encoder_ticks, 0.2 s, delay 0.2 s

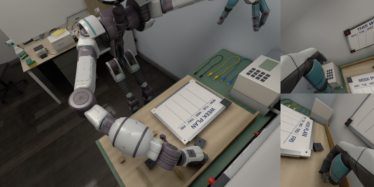R joints 104 36 -96 62 120 -48 -53, 901 -186 40, 2 4 -100, 45 89 4, 45, tips 21 25 153, 30 90 155, 6 91 154. L joints 126 49 -66 104 70 -105 62, 721 244 520, 0 0 -100, -97 -26 0, 119, tips 22 14 152, 30 -130 154, 6 -130 154. Torso joints 471. Base. Camera 1022 -424 891, -59 27 -76, 59 79 -18
3236,2459,957,2750,3415,1507,1447,45,21,25,153,30,90,155,6,91,154,3477,2609,1297,3236,2845,851,2751,119,22,14,152,30,-130,154,6,-130,154,471,0,0,2048

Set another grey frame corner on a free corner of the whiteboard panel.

3266,2488,980,2806,3450,1441,1394,30,22,39,151,30,79,153,6,86,153,3477,2608,1296,3236,2845,851,2751,119,22,14,152,30,-130,154,6,-130,154,471,0,0,2048
